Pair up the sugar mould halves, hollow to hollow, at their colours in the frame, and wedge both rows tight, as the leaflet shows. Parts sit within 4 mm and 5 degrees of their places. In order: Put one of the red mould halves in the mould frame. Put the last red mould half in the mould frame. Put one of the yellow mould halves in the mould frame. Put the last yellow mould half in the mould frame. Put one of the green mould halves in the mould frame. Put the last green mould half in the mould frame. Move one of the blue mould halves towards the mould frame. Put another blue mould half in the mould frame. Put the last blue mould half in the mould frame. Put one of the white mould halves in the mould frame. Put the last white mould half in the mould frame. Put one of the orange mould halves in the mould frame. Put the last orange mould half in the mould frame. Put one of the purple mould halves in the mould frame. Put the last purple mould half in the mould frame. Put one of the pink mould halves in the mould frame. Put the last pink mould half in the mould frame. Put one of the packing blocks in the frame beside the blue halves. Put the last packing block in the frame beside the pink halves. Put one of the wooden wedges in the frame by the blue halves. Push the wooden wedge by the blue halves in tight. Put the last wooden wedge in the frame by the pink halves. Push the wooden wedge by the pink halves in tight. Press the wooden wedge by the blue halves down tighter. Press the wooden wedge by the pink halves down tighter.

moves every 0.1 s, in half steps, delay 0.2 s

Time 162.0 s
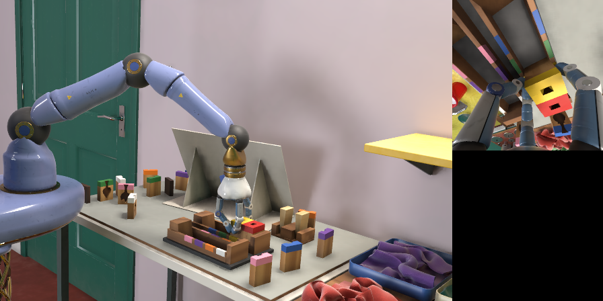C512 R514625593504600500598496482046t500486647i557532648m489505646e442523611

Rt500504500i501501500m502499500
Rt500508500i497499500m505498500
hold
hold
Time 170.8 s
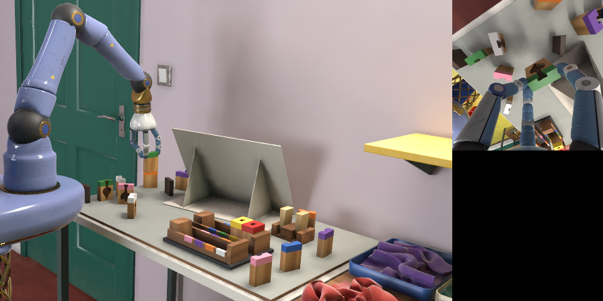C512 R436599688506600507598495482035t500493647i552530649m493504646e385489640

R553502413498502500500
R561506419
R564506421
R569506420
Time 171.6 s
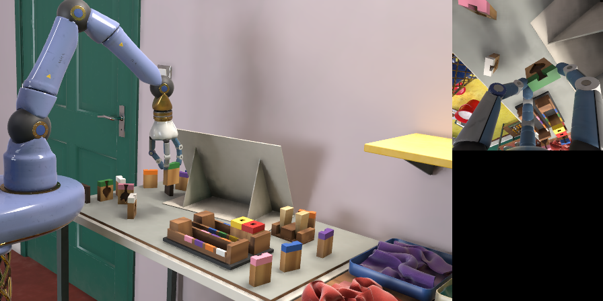C512 R461599654506600507598495480035t500493647i552530649m493504646e395488629

R565504417
R560502421
R560498421
R565498419498502498500
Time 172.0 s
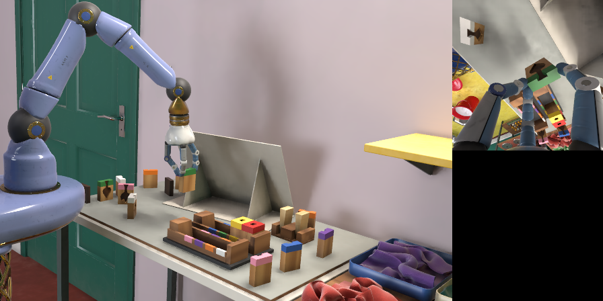C512 R475599637506600506598496479035t500493647i552530649m493504646e404491626

R568500422
R566504422
R566506422500502498500
R567508420
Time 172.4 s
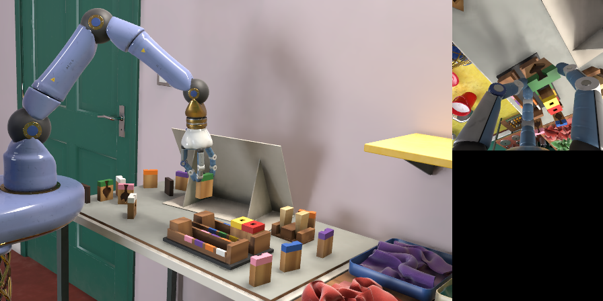C512 R491598618506600505598495479035t500493647i552530649m493505646e414496622

R564516421
R558528429
R541540448
R524548469
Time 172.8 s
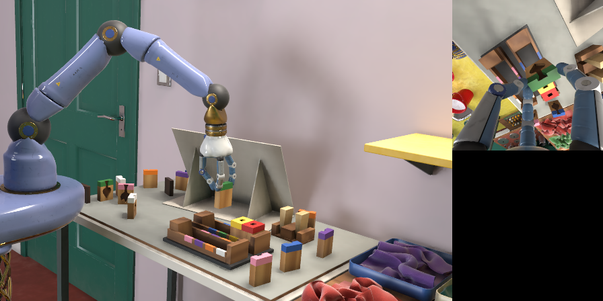C512 R504602602506600506597495478035t500493647i552530649m493505646e427504616

R511548489
R502540498
R500524500
hold
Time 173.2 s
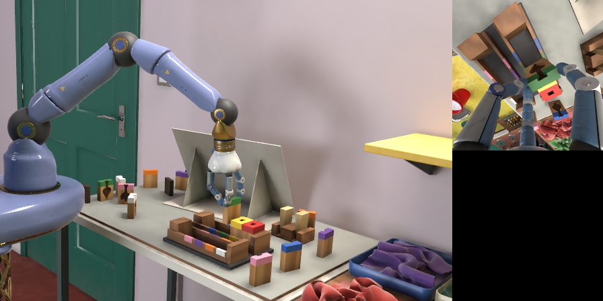C512 R506610599507600505597495478035t500493647i552530649m493505646e432509614

hold
hold
R500506498
R502510496
R502512494502502500500
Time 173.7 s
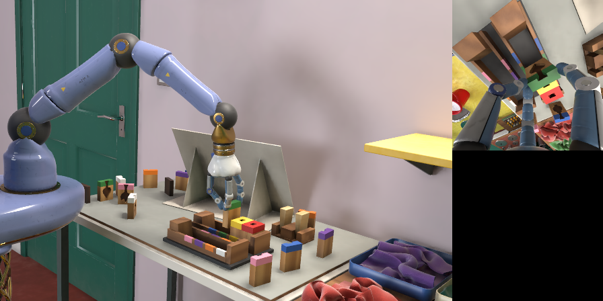C512 R506611599507600505597494478035t500493647i552530649m493505646e433510614

R502512494
R500514496
R500516500
hold
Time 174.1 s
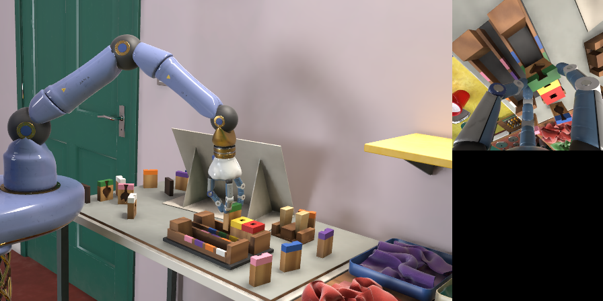C512 R507613598507600506597495477035t500493647i552530649m493505646e434511613

R500506500
hold
hold
R502504498500498498500
hold
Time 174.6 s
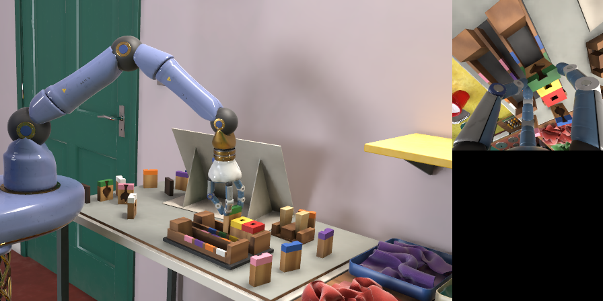C512 R507614598507600506597495477035t500493647i552530649m493505646e434511613

R500508498502498500500
R500512500
R500516500
R498520500
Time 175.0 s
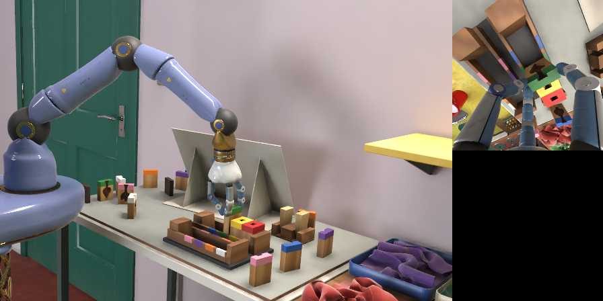C512 R507615598507599507597495478035t500493647i552530649m493505646e435512613

R498524498
R500522498
R502516498
R504512496
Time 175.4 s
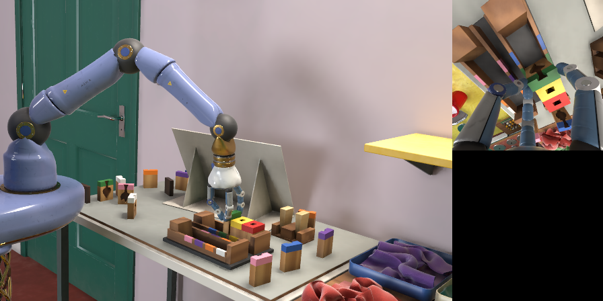C512 R507619598507600507597495478035t500493647i552530649m493505646e436514612

R504510496
R504510496
R504510498
hold
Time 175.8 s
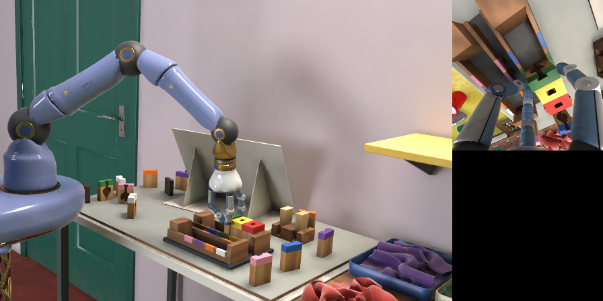C512 R508621597507600507597495478035t500493647i552530649m493505646e437515612

hold
hold
R500504500t500495500i506503500m496502500
Rt500495499i507504499
Rt500495499i509505498
